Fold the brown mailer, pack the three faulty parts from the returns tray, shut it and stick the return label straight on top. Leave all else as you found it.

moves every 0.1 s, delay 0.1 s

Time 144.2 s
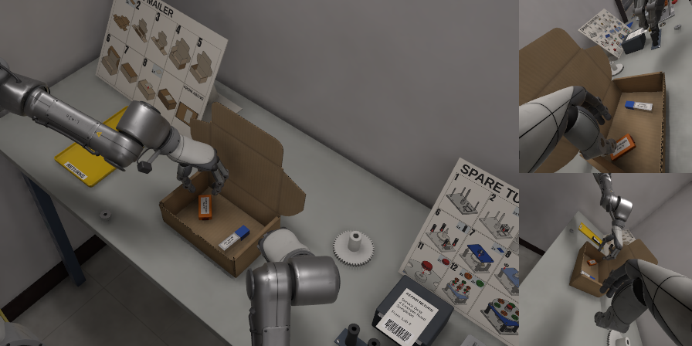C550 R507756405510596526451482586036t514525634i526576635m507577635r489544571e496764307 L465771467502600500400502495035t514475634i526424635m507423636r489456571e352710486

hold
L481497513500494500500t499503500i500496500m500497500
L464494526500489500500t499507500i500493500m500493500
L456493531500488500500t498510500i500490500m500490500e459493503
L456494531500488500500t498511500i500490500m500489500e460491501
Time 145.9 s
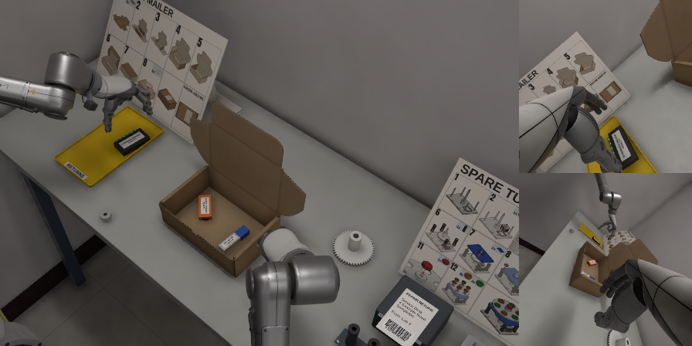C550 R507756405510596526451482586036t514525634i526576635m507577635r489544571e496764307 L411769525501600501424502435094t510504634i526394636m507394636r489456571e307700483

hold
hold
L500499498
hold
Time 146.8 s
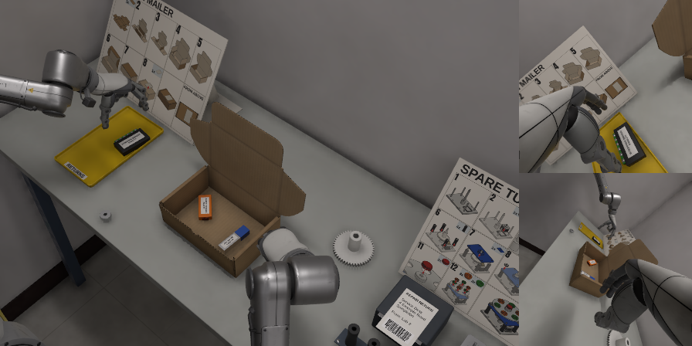C550 R507756405510596526451482586036t514525634i526576635m507577635r489544571e496764307 L411770525501600502425502434094t510504634i526394636m507394636r489456571e307700483

L500515499
L499530499
L499534500
L499530500
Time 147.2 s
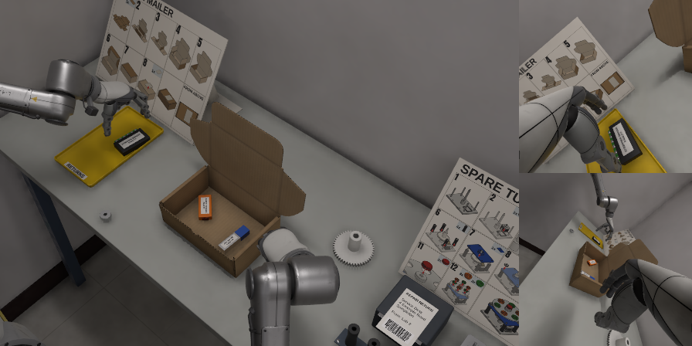C550 R507756405510596526451482586036t514525634i526576635m507577635r489544571e496764307 L411780525501600502425502434094t510504634i526394636m507394636r489456571e308707482

L499525499
L499520499
L499517499
L500515499e505509500
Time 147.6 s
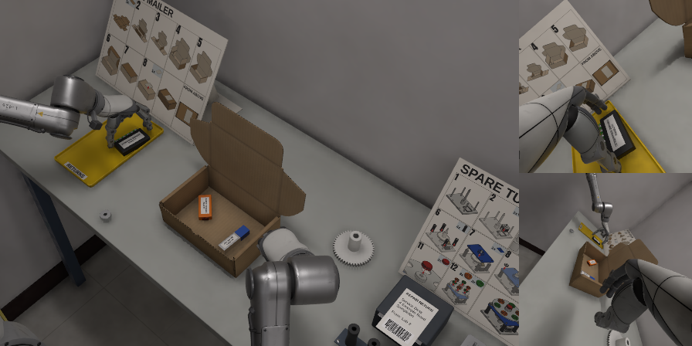C550 R507756405510596526451482586036t514525634i526576635m507577635r489544571e496764307 L410790525501600502425502434094t510504634i526394636m507394636r489456571e309713482

L500509499
L500502499
hold
hold
Lt500499500i500503500m500502500
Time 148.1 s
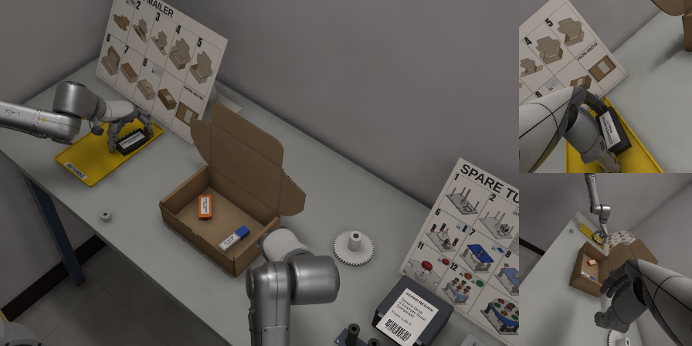C550 R507756405510596526451482586036t514525634i526576635m507577635r489544571e496764307 L410793526501600502425502434094t510504634i526394636m507394636r489456571e310714482

Lt501497500i500504500m500504500
Li500504500
Lt500497500i500504500m500504500
Lt500497500i500504500m500504500
Li500504500m500504500
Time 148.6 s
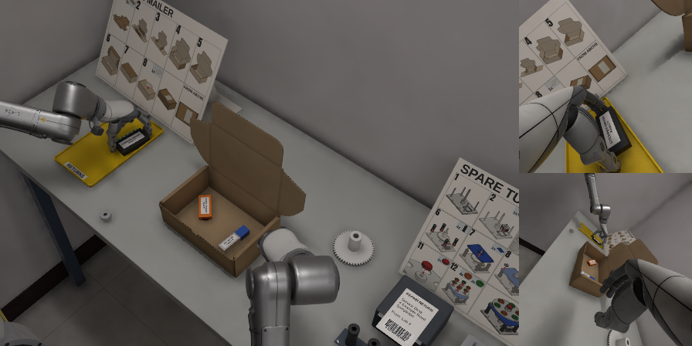C550 R507756405510596526451482586036t514525634i526576635m507577635r489544571e496764307 L410793526501600502425502434084t510500634i526400636m507400636r489456571e310714482

Lt500502500i500499500m500504500
Lt500498500i500501500m500501499
Lt500489501i500505500m500503499r500500498
Lt501480501i499509501m500507500r500500497
Lt501479501i499510501m500509500r500500497
Lt501479500i499511500m500510499r500500497
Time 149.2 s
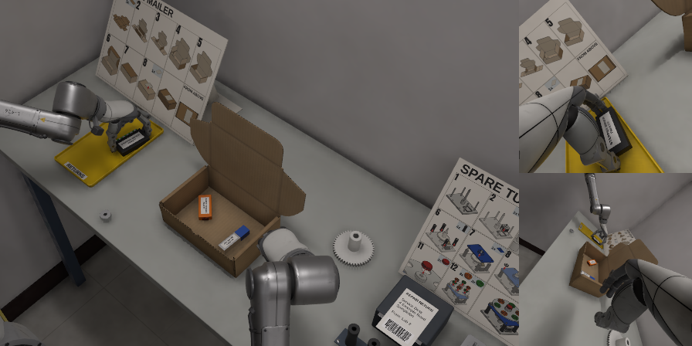C550 R507756405510596526451482586036t514525634i526576635m507577635r489544571e496764307 L410793526501600502425502434082t510499634i526401636m507401636r489456569e310714482

Lt500479500r500500497
Lt500479500r500500497
Lt500479500r500499497
L500492499t500479500r500499497
